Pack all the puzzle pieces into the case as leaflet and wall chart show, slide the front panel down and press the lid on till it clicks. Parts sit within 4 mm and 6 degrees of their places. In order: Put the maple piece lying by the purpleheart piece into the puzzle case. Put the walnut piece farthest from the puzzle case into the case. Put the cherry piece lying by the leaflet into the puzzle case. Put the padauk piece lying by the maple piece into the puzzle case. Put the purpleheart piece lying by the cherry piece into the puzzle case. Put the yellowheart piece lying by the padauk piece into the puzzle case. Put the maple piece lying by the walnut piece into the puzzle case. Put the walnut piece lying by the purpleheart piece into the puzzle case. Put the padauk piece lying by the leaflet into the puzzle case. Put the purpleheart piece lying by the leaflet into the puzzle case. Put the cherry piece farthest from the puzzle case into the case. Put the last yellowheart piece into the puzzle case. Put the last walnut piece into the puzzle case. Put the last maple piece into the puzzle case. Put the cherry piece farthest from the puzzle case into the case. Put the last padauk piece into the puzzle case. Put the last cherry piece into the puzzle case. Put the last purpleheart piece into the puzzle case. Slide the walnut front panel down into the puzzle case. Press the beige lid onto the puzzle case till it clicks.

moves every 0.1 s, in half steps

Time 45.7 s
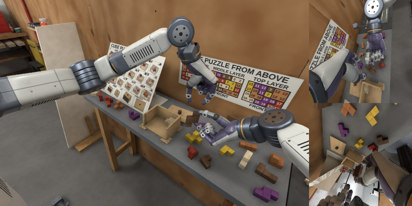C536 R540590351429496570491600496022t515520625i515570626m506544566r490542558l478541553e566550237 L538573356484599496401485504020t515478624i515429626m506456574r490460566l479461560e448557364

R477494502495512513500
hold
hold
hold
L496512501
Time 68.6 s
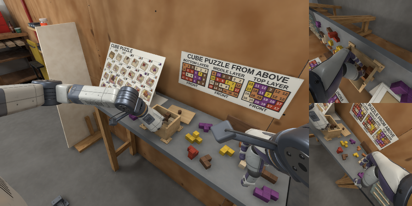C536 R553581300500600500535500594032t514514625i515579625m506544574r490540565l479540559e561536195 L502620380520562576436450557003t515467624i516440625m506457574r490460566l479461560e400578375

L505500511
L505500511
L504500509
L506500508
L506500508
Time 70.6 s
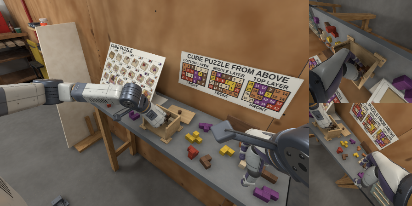C536 R553581300500600500535500594032t514514625i515579625m506544574r490540565l479540559e561536195 L505620385519562576436450557004t515467624i516440625m506457574r490460566l479461560e402577376

L494444495499498498500e496470512
L488412496492490496500
L476398504485480493500
L452402526479470490500
L428420547476464490500t500506500i499493500
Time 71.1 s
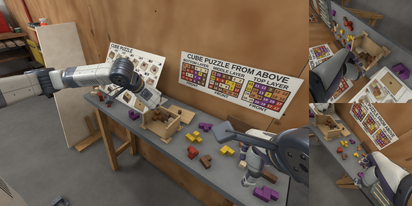C536 R554581299500600500535500594032t514514625i515579625m506544574r490540565l479540559e561536195 L497597388511569571424460551005t515468624i516440625m506457574r490460566l479461560e398568379

L406446565472458488500t500510500i499489500
L395470573468454486500
L393488577467452484500
L394494579467452484500
L394498576466452487500
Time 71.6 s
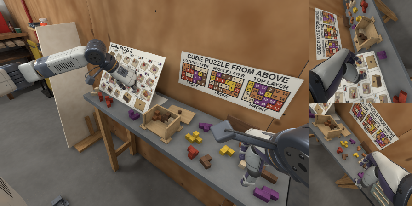C536 R553581300500600500535500594032t514514625i515579625m506544574r490540565l479540559e561536195 L469592406497587550404483523019t515477624i515429625m506457574r490460566l479461560e373563377

L394498576465450485500
L393500577467450484500
L391502578467450484500e430468473
L390508576468454486500
L392516575471456486500
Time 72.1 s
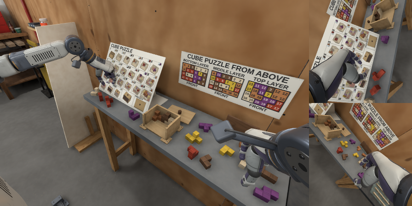C536 R553581300500600500535500594032t514514625i515579625m506544574r490540565l479540559e561536195 L441593425494598519402498482020t515477624i515429625m506457574r490460566l479461560e353556370

L401536568474460487500
L413554560476464490500
L436568544481472494500
L459572529487480495500
L480564514493490497500
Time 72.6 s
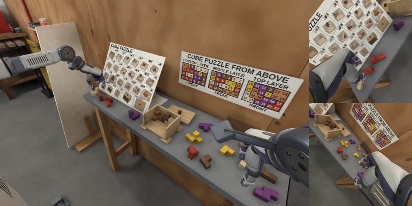C536 R553581300500600500535500594032t514514625i515579625m506544574r490540565l479540559e561536195 L423609436500600500410500457020t515477624i515429625m506457574r490460566l479461560e348557366

L493546505499496498500
L500524500
hold
hold
hold
L501514502500502500500
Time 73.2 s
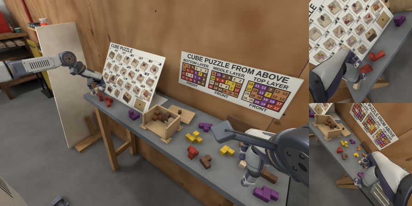C536 R553581300500600500535500594032t514514625i515579625m506544574r490540565l479540559e561536195 L423613436500600500410500457020t515477624i515429625m506457574r490460566l479461560e348558366

L503530501500504500500t500495500i500504500
L503534501500506500500
L503528501t500495500i500504500
L500516500500502500500t500496500i500504500
Lt500496500i500504500
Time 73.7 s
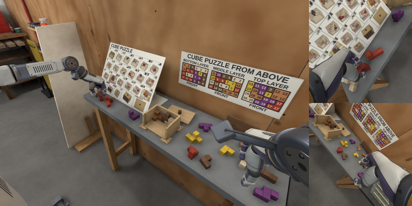C536 R553581300500600500535500594032t514514625i515579625m506544574r490540565l479540559e561536195 L423620437500600500408500460012t515472624i515433625m506457574r490460566l479461560e349561366

Lt500496500i500504500
Lt500496500i500504500
Lt500496500i500504500
Lt500497499i500503499
L500496500t501494498i501506498m500500497r500500497l500500498
L500474500
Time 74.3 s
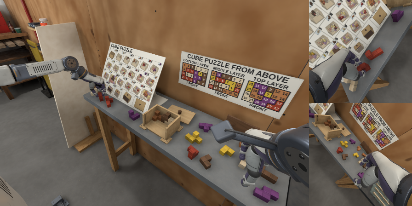C536 R553581300500600500535500594032t514514625i515579625m506544574r490540565l479540559e561536195 L423619436500600500408500460006t515468624i515437625m506457572r490460564l479461559e349561366

L502444499t500493498i501507498m500500497r500500497l501500497
L510414493500496500500m500500497r500500497
L521398485500494500500m500500497r500500497l501499498
L535388476500492500500m500500497l500500498
L549392466498490501500e506474508
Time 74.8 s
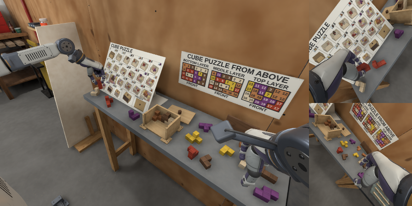C536 R553581300500600500535500594032t514514625i515579625m506544574r490540565l479540559e561536195 L429595433500600500410501456006t515468624i515437625m506457568r490460560l479461555e348556367

L571412451498488501500m500499498r500499498l500499498e521486517
L589438438500486500500
L601462428500486500500
L606478424500484500500m500500499r499499499
L609490422500484500500
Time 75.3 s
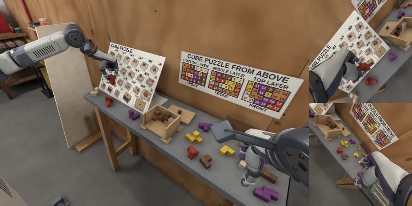C536 R553581300500600500535500594032t514514625i515579625m506544574r490540565l479540559e561536195 L453582415500600501417500444006t515468624i515437625m506456566r490459559l479459553e357556372

L610496424500484500500
L610502424497484499500
L607504423499484498500e599518526
L607510423500484500500e605516522
L606518424500486500500e612518515
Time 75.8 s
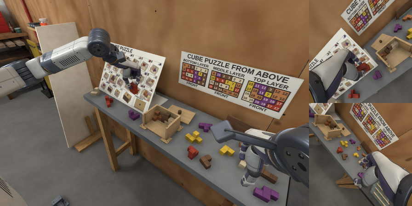C536 R553581300500600500535500594032t514514625i515579625m506544574r490540565l479540559e561536195 L481583395500600500426500433006t515468624i515437625m506456566r490459558l479459553e381561380

L602536427500486500500e610526504
L594556432500486500500
L573582447500488500500
L551598465500490500500
L532598476500492500500
